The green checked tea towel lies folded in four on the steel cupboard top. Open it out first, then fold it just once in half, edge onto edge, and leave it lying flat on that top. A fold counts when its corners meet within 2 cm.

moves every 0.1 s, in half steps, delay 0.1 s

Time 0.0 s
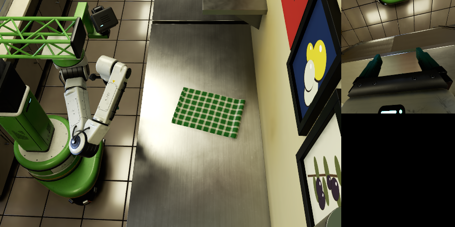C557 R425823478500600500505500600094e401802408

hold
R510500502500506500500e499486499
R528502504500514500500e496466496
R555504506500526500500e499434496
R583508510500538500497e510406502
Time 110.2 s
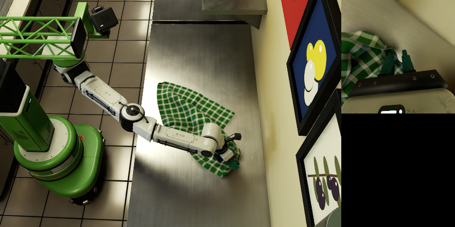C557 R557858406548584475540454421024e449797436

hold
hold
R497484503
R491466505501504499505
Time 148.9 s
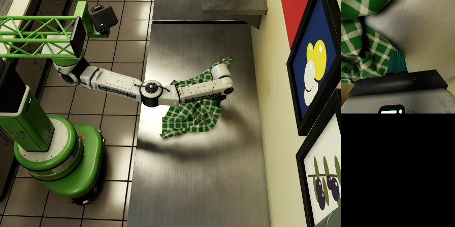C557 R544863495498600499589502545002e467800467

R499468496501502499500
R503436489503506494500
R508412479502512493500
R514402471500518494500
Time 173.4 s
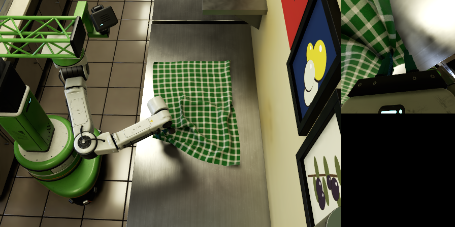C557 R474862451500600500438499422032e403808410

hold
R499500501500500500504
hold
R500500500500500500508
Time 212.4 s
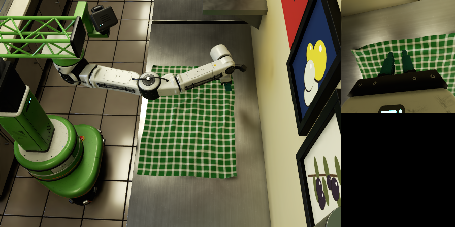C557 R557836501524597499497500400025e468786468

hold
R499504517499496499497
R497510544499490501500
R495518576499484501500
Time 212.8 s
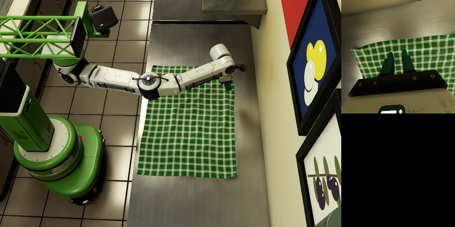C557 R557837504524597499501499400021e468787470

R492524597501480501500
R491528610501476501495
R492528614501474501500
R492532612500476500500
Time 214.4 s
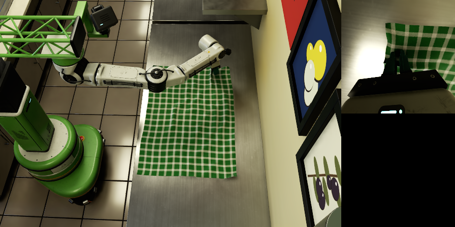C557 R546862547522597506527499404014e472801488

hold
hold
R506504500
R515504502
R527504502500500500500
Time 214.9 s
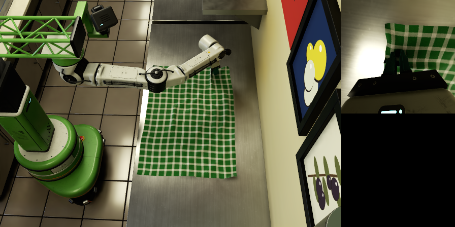C557 R547862547522597506527500404014e472801489

R532504503
R530504502
R523504504
R513504502
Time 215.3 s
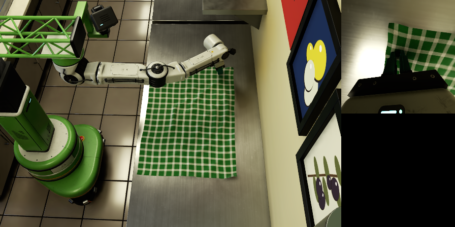C557 R553862547521597506527500404014e473801497

R506504500
hold
hold
R500492500
R500478497500500500507
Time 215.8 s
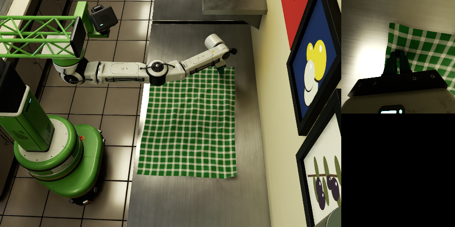C557 R553862548522597506527500404014e473800497

R502452493500504497500
R503432489502510496524
R508420482502516496500
R511422476502520493517
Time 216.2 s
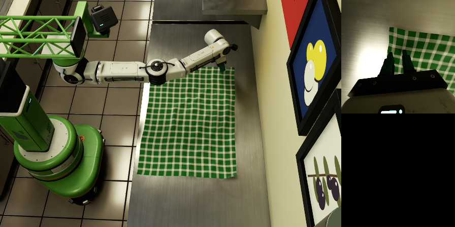C557 R554849545524597505520500402034e473794494

R508438479502516493500
R505458485502512496500
R503480492
R501492499
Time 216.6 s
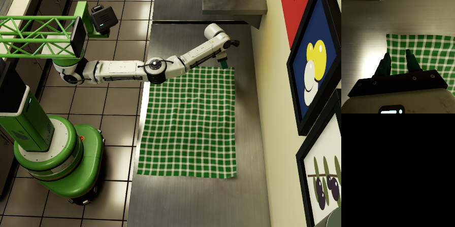C557 R556840542528596504511500401042e473789491

hold
hold
hold
R494482497
R488466492500502500500
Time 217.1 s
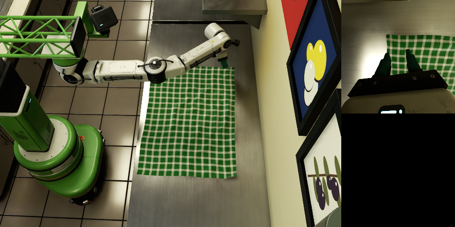C557 R556840542528596503511500401042e473788491

R473458474501506501500
R458462452503510503500
R442476426503514506500
R432494413504516507500
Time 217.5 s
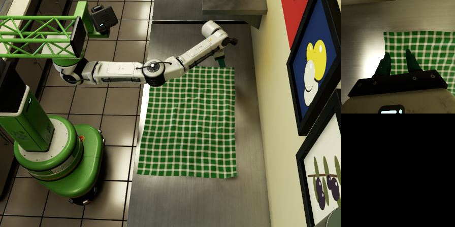C557 R549831535527596503506501400042e470784477

R430504407504518507500
R428504406504520507500
R427504407504520507500
R428502406504518507500e447514405
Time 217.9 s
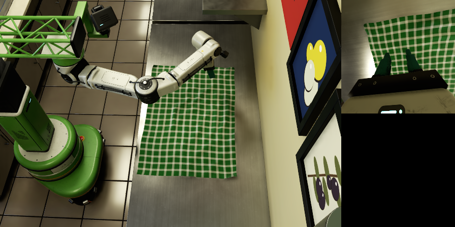C557 R535832515524597502493504400042e461785454

R430504407504518507500
R430504407504520507500
R427506407503520509500
R427502407503518509500
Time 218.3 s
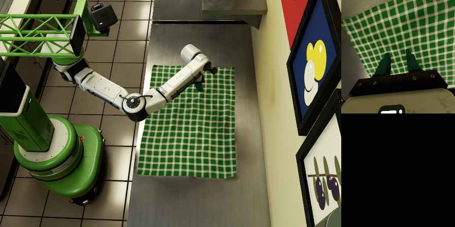C557 R520833496520598502479506402042e448788435

R427504407503518509500
R428504406503520509500
R430506407503520506500
R428510408503518506500
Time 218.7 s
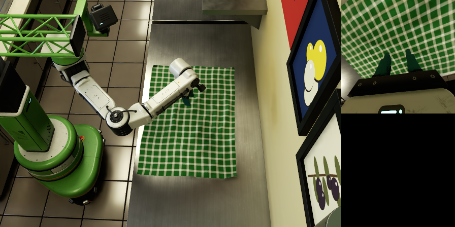C557 R505833476515599501465506406042e432789421

R427512410501518507500
R428514408501518507500
R428514408501518507500
R428514408501520507500e411516469
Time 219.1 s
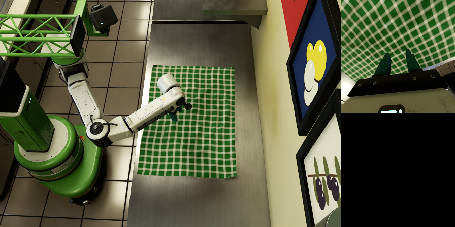C557 R490836456511599501453506412042e412792411

R430514410501520507500e410520474
R430514410501518507500
R428512411500518506500
R428518411500518506500
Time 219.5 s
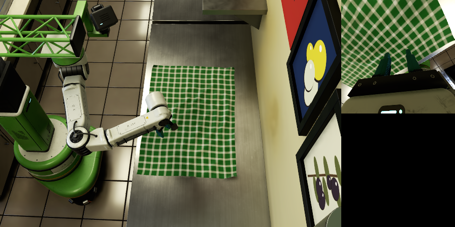C557 R475839437507600501441504419042e393795407

R430514410500518506500
R430514410500520506500
R430514410500520506500
R432514416500518506500
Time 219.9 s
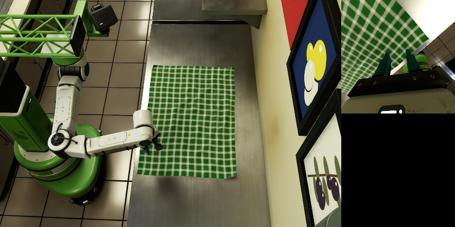C557 R461843418503600500430502429042e376796406

R446510433500512506500
R465506453498508504500
R484502477
hold
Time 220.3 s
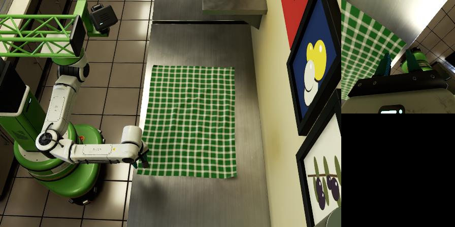C557 R451845405500600500424500435042e369796406

R500500500
R500500500500502500500
hold
R499500501500500500500
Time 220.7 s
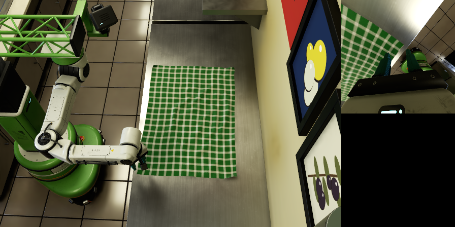C557 R451845405500600500424500435042e369796406

R500508500
R499526499
R497546494501500499500
R496564493503500497500
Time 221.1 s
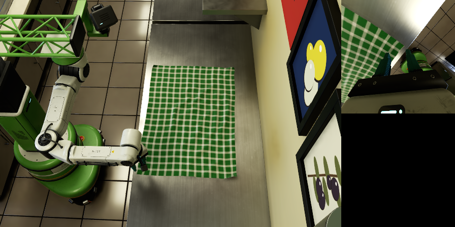C557 R450850404500600500424500435042e368799407

R496568493
R497556497
R499538499
R500524500
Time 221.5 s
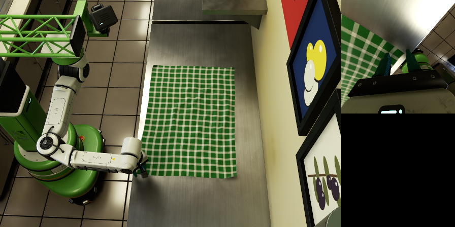C557 R450862403501600501424501435042e367806408

R501514501501500499493
hold
R503506503500500500486
R504506504
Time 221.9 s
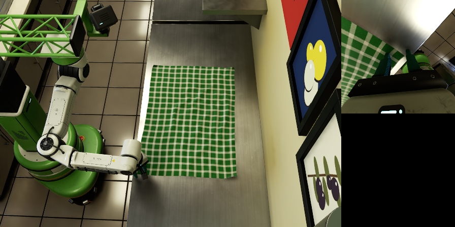C557 R450863403502600502424503435040e367807408

R504506504499500501481
R500506503
R500506503499500501493
R503506503
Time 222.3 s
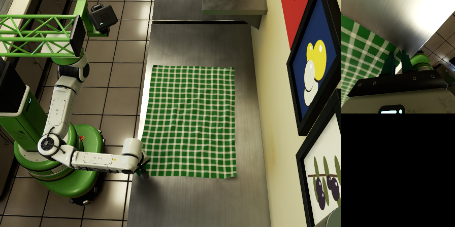C557 R451863404502600501424503435015e367807408

R503506503499500501494
R503506503
R500506503501500501495
R503506503
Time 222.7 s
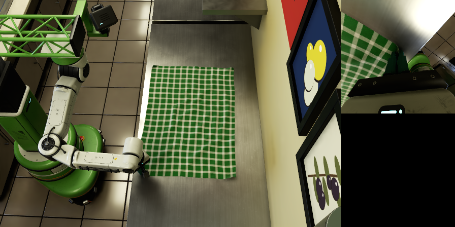C557 R452863405502600501424502435002e368806408

hold
hold
hold
R503488503499504501500
R510468505499510501500
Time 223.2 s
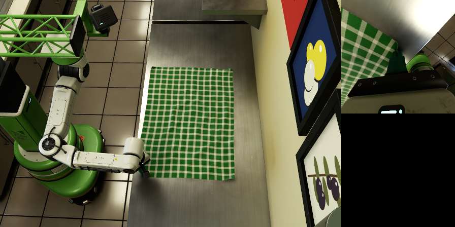C557 R452862405501600501423502436002e369806407

R518434508499518501500
R527412508497524503500
R541404514497524503500
R555410517500524503500e562452494
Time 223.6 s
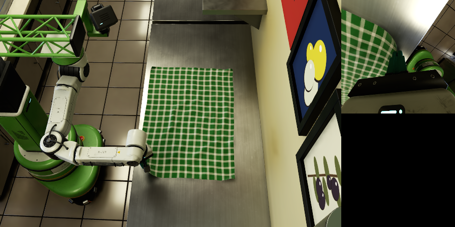C557 R458846407500600499414500448002e376796406

R567418522501522501500e572442498
R577426524500520500500e578430504
R585440527499518499500
R592458529500516500500
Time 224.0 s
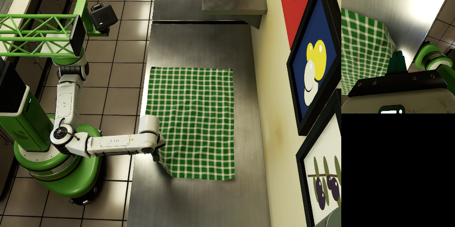C557 R473831412500600500408499462002e392784407

R598464532500516500500
R599474533500516500500
R601490532499516499500
R602502530499518499500
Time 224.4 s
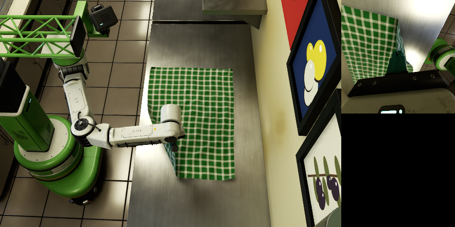C557 R494825419499600500404499473002e414780413

R601518532499518499500
R599528533499518499500
R594542530499520496500
R588556527496520493500
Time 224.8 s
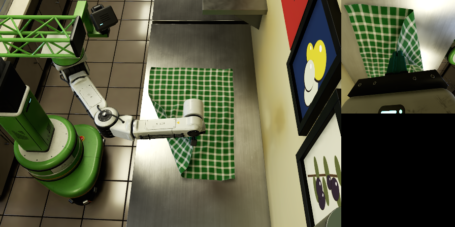C557 R515831426500600500401500486002e433782423

R580570524496522490500
R573578522496522490500
R559584516496524490500
R545584513498526489500
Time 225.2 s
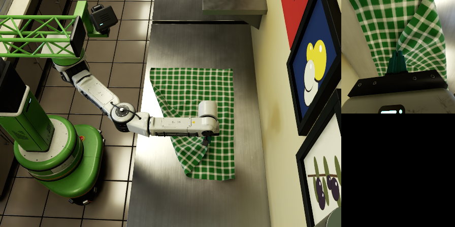C557 R531846431506600497400506503002e445789432

R529574508498524489500
R517558503499522490500
R511538503499516493500
R506524500500512494500
